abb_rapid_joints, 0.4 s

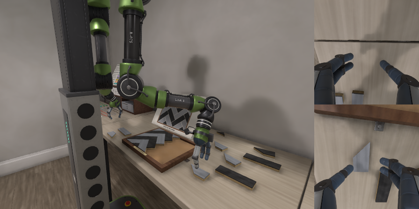R joints 38 -12 93 -29 -105 -52, 248 -412 861, 3 1 -100, 98 21 3, 59, tips 0 -39 145, 12 37 146, -12 37 146. L joints 70 -19 98 39 -72 96, 227 445 860, -3 0 -100, 100 -6 -3, 59, tips 0 39 146, 12 -38 146, -12 -38 146. Torso joints 811. Base. Camera -252 -744 1235, 61 77 -21, 78 -62 -1
T_ROB_R: MoveAbsJ [37.7,-12.1,92.9,-29.5,-105.4,-51.8], vmax, fine, tool0;
T_ROB_R: g_MoveTo 58.9;
T_ROB_R: Set_thumb [0.0,-38.6,145.5];
T_ROB_R: Set_index [11.5,37.4,146.3];
T_ROB_R: Set_middle [-11.5,37.5,146.4];
T_ROB_L: MoveAbsJ [70.1,-18.9,98.3,38.8,-71.7,96.4], vmax, fine, tool0;
T_ROB_L: g_MoveTo 59.3;
T_ROB_L: Set_thumb [0.0,38.8,146.0];
T_ROB_L: Set_index [11.5,-37.6,146.5];
T_ROB_L: Set_middle [-11.5,-37.6,146.5];
Set_torso [810.8];
Set_base [0.0,0.0,0.0];

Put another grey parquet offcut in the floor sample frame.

T_ROB_R: MoveAbsJ [42.0,-10.9,89.5,-28.0,-105.2,-47.6], vmax, fine, tool0;
T_ROB_R: g_MoveTo 59.5;
T_ROB_R: Set_thumb [0.0,-39.1,145.5];
T_ROB_R: Set_index [11.5,37.8,146.4];
T_ROB_R: Set_middle [-11.5,37.8,146.4];
T_ROB_L: g_MoveTo 59.5;
T_ROB_L: Set_thumb [0.0,38.6,146.0];
Set_base [-0.1,0.0,0.0];
